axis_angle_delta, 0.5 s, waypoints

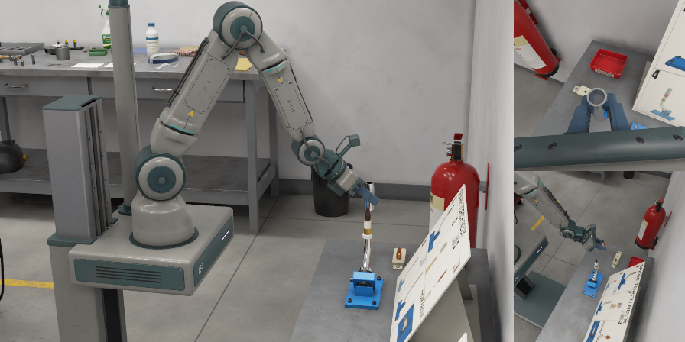R 521 260 197, 65 37 -67, 49 -87 -1, 22. Base. Camera 743 -1686 918, -24 92 -31, 97 25 -3

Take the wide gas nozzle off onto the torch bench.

position: 0.0 0.5 -11.6; rotation: 0.05 -0.43 0.90 0.6; gripper: 0.0
base: 0.0 0.0 0.0
